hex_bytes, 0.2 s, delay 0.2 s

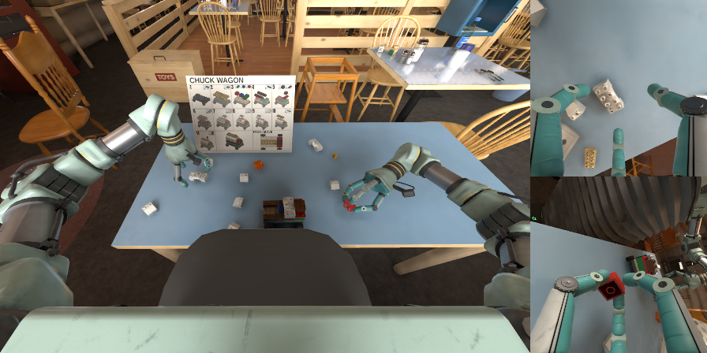R 278 495 283, -79 37 -49, -61 -46 64, 27, tips 0 -24 147, 13 7 144, -22 13 147. L -266 493 408, 0 100 0, -16 0 -99, 92, tips 0 54 146, 46 -27 147, -47 -27 147. Base. Head 0 52. Camera 1277, 0 79 62, 100 0 0

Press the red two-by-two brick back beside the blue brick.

7FD7FE8087F182280AEB5800800800800800800800800800800800800800800800599800800800800800800800800800800800800800800
